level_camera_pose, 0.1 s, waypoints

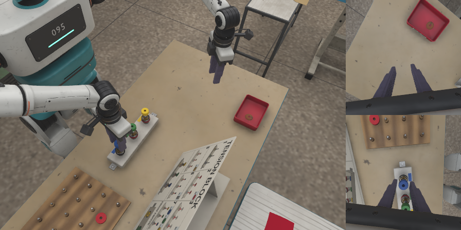R -157 823 443, 0 100 0, -71 0 70, 37. L 187 786 725, 0 100 0, 21 0 -98, 44. Base. Camera 915, 3 83 56, 100 -3 0
R461706361500600500429500570037 L547696431500600500521500402044 B500500500

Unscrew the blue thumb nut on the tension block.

B499500500
